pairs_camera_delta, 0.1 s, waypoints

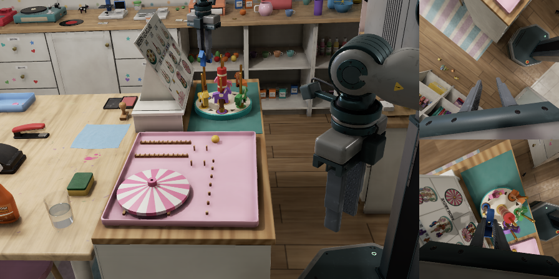R -16 -338 1743, 5 86 50, 83 25 -50, 20. L 216 123 711, 5 86 50, 71 -39 59, 42. Base. Camera 1570, -5 -86 -50

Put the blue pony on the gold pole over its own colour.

R: position x=-8 y=+9 z=+23 rotation rx=+0.0 ry=-0.1 rz=+0.0 grip=-20 | L: position x=+0 y=+1 z=+0 rotation rx=+0.2 ry=-0.1 rz=+0.2 | base forward=+0 left=+0 turn_left=+0.0
